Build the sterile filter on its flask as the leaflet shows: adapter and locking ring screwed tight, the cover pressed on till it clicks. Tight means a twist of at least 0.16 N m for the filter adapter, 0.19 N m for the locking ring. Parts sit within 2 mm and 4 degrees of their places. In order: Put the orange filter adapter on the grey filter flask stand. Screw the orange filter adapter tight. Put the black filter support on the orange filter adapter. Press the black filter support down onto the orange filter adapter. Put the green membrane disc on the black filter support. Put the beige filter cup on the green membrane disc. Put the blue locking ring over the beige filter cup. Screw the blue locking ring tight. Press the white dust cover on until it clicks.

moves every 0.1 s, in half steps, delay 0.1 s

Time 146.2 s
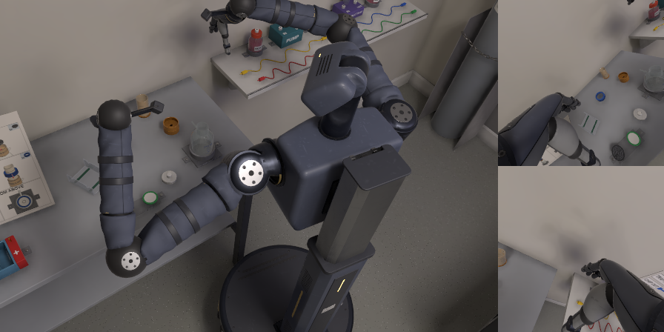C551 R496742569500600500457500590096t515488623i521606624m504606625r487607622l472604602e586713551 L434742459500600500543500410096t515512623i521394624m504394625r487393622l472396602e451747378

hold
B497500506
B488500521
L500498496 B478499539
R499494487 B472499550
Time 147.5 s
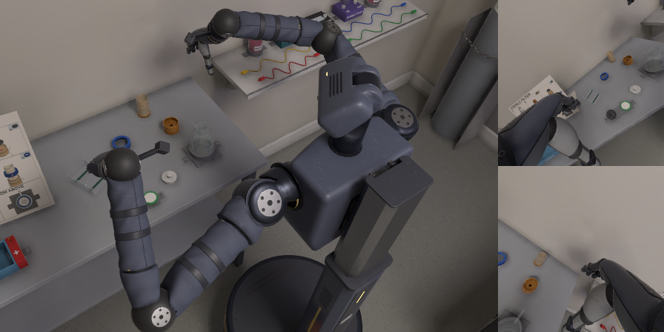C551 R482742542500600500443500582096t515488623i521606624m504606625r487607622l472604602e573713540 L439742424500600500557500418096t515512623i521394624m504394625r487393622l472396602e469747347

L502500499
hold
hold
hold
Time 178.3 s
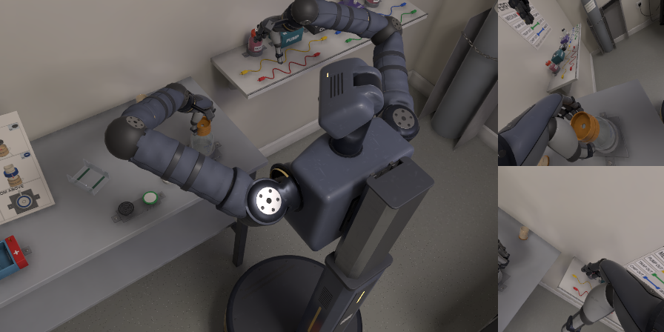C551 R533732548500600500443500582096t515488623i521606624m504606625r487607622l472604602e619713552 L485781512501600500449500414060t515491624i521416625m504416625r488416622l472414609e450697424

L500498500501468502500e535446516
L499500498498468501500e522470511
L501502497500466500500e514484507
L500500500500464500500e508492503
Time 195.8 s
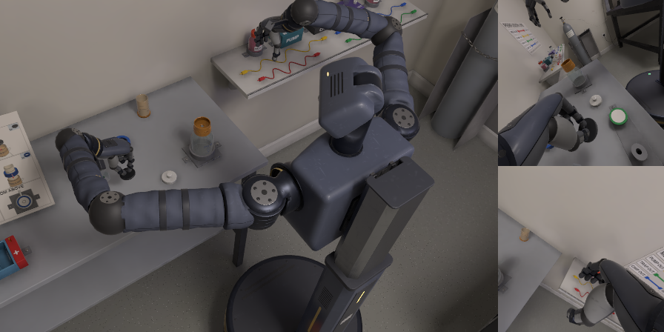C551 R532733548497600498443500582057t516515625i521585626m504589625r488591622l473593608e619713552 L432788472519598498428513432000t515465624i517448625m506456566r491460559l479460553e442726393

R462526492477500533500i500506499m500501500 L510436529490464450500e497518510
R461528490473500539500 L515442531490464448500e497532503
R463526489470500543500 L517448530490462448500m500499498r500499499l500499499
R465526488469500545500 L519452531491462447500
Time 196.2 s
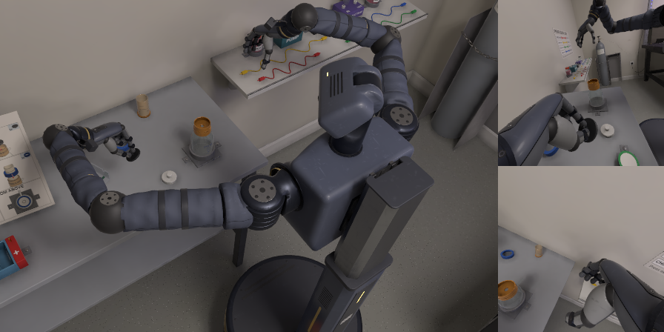C551 R523738545473595481443500582071t515504625i521590625m504590625r488591622l472593608e622722553 L435773478554584502457529415000t515465624i517448625m506456564r490459557l479459552e441730396

R467524488468500548500e522536500 L523456534491462447500e504542479
R469522489468500548500e538566493 L525462535491462445500r500499499e509554470
R469522489468500548500 L527468534491460445500e511544463
R467526488468500548500 L534468540491462447500e515544462
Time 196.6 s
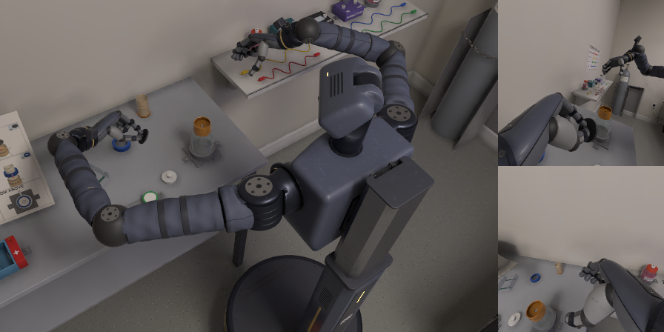C551 R514743541444573460442500582071t515504625i521590625m504590625r488591622l472593608e630735552 L441763486580557516496532405000t515465624i517448625m506455563r490458556l478458551e442737392

R465524484468500548500 L538472541491462447500e515548463
R465522482467500546500 L542476543492462449500e518548465
R462522481469500545500 L546476544492464449500e518542469
R457522479469500545500 L552480548492466454500e513530479
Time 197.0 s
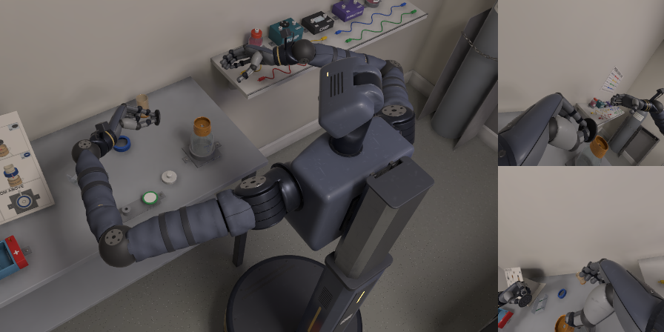C551 R506746537425538447442500582071t515504625i521590625m504590625r488591622l472593608e633751549 L450756497589526538533520408000t515465624i517448625m506455563r490458556l478458551e446747384

R453520474470500543500 L556482553491468458500e511528489
R447518470475502534500 L558486552495474466500e508530503
R443516465482502525500 L556490546496482476500e504530516
R445512466491500515500 L548492539499490487500e501524523
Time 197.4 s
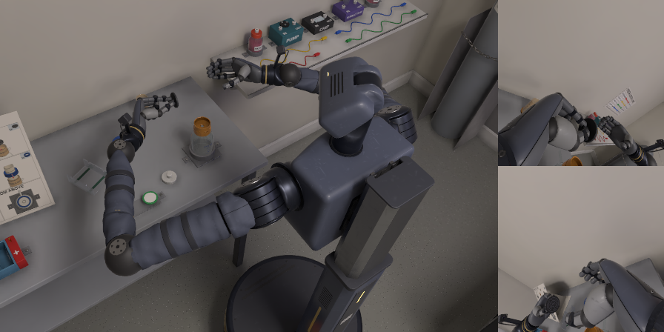C551 R495749531418505442442500582071t515504625i521590625m504590625r488591622l472593608e625772542 L462752508583503555555502417000t515465624i517448625m506455563r490458556l478458551e448754382

R453506470 L541496531e498516527
R465500478 L531498522e498510520
R479502485 L521498515e499508513
R488500492 L513498510e499504509
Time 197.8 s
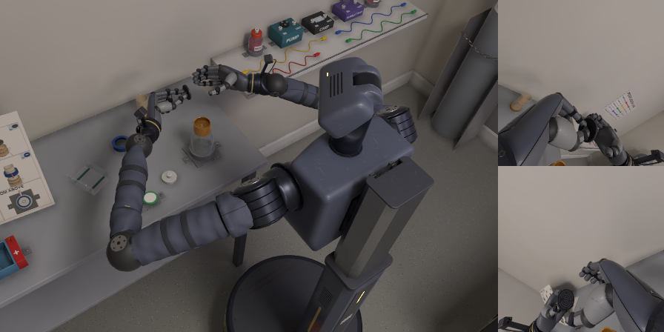C551 R485750525419500442442500581071t515504625i521590625m504590625r488591622l472593608e613781537 L470751514582500558558500418000t515465624i517448625m506455563r490458556l478458551e448758387

R493500494 L507500506e500504506
R497500497 Le501504502
L502500499
L502500499
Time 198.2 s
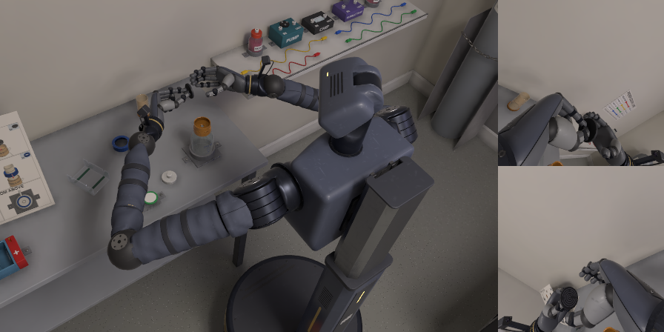C551 R484750524418500442442500582071t515504625i521590625m504590625r488591622l472593608e611782535 L471751515582500558558500418000t515465624i517448625m506455563r490458556l478458551e448759389

hold
hold
R493500492499502503500t500504500i500494500m500495500r500495500l500495501
R485500485496502506500
R478502479495502504500t500504500i500494500m500495500r500495500l500494501
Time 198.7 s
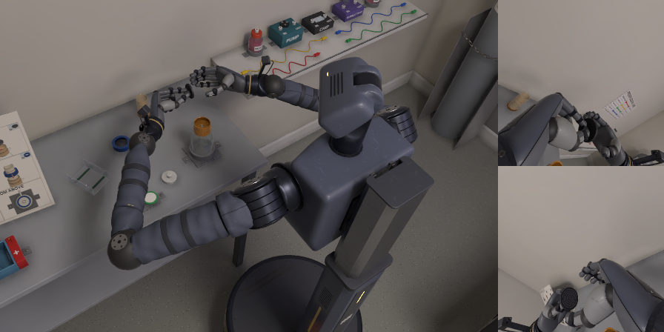C551 R483750524418499443443500582070t515504625i521589625m504589625r488590622l472591608e610783535 L471751516582500558558500418000t515465624i517448625m506455563r490458556l478458551e448759388

R474500478497502503500t500504500m500497500r500497500e465530467
R475498480i500498500m500499500e465528467
R478500483t500513499i500492500m500496499e472520473
R487498490t500502500i500498500m500499500
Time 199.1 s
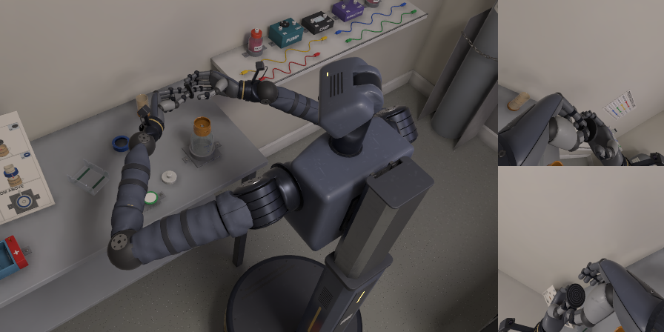C551 R478750519418496443443500582060t515509625i521584625m504584625r488585622l472586609e603789528 L471751515582500558558500418000t515465624i517448625m506455563r490458556l478458551e448759388

R494500496t500499500i500501500
hold
R499500498
Ri500501500
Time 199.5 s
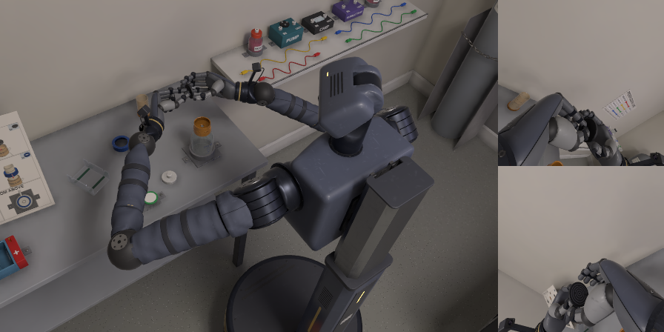C551 R476750518418496443443500582056t515511625i521582625m504583625r488584622l472586609e600790526 L471751515582500558558500418000t515465624i517448625m506455563r490458556l478458551e448759388

hold
Rt500504500i500496500m500496500r500496500l500496500
Rt500512500i500488500m500488500r500488500l500489500
Ri500488500m500488500r500488500l500489500
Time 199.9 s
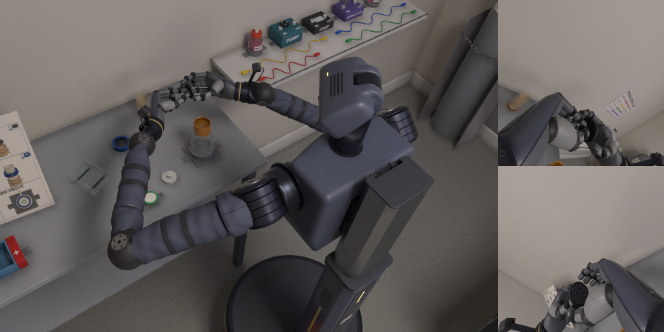C551 R476750518418496443443500582054t515512625i521581625m504581625r488582622l472583609e600791526 L471751515582500558558500418000t515465624i517448625m506455563r490458556l478458551e448759388

Rt500511500i500493500m500493500r500489500l500490500
Rt500502499i500501499m500502499r500497500l500498500
Rt500507498i500499499m500501499
Rt501511498i500496499m500499499
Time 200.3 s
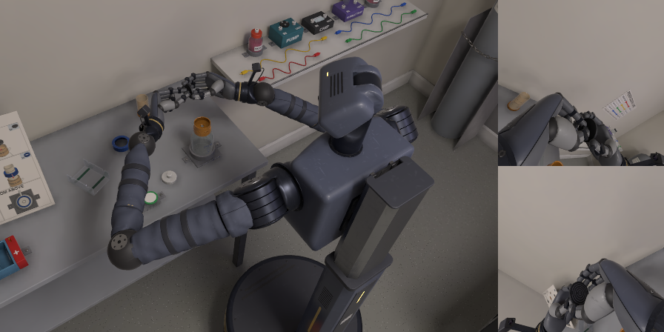C551 R476750518418496443443500582043t515517625i521575625m504575625r488571622l472573610e600791526 L471751515582500558558500418000t515465624i516448625m506455563r490458556l478458551e448759388

hold
Rt501512498i499492499m500495499r500498500l500497500
Rm500494499r500497500
Ri499492499
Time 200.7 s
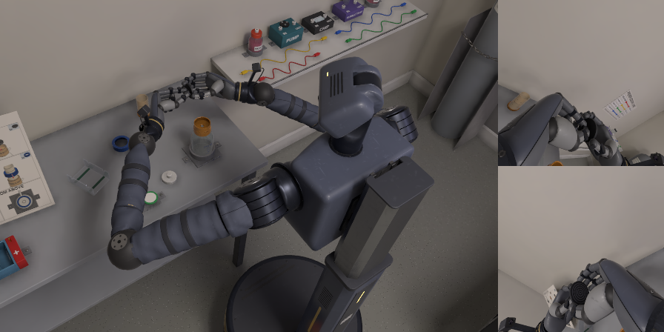C551 R476750518418496443443500582040t515519624i521575625m504575625r488571622l472573609e600791526 L471751516582500558558500418000t515465624i516447625m506455563r490458556l478458551e448759389

Rt500512498 Lt502491497i502509497
Rt500513498i500493499m500496499 Lt501497499i501503499
Lt500501500i500499500
Lt499502500i499498500
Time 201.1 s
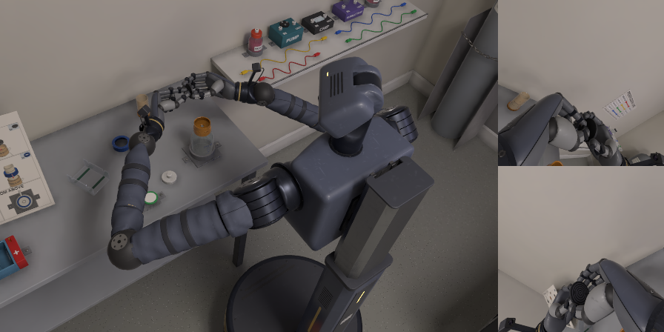C551 R476750518418496443443500582040t515519624i521574625m504574625r488569622l472571609e600791526 L471751515582500558558500418000t516465624i517446626m506455563r490458556l478458551e448759389

Lt500504500i499497499
Rt501512498i500494500m501496500r500498500l500498500 Lt500505500i500498499
Rt501510498i500495500m501496500r500500499l500500499 Li499493499m500501505r500500503l500500503
Rt501507499i500496500m500496500r500501500l500501500 Lt500506501m500501504r500501504l500501503
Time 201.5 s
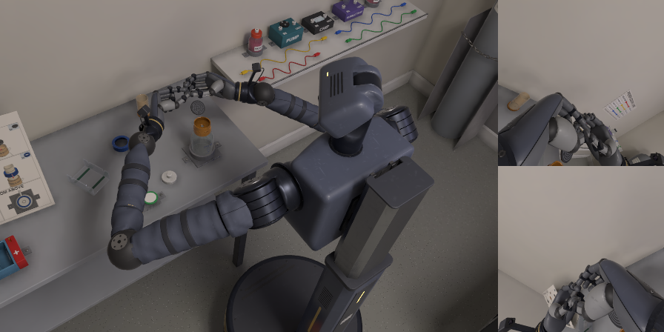C551 R476750518418496443443500582024t516529623i521567625m504570624r488568622l472570609e600791526 L471751515582500558558500418003t516467623i516443625m506455563r490458556l478458551e448759389

Rt499495502i500502501m500501501 Lt499507502m500501508r500502507l501502506
Rm500500501 Lt499508502i499493501r500501504l500501504
Rt499493502i500504501 Lt499508502i499494501r500500504l500500503
R500500500i500501500 L500500500t499507501i499495501m500500502r500500502l500500502
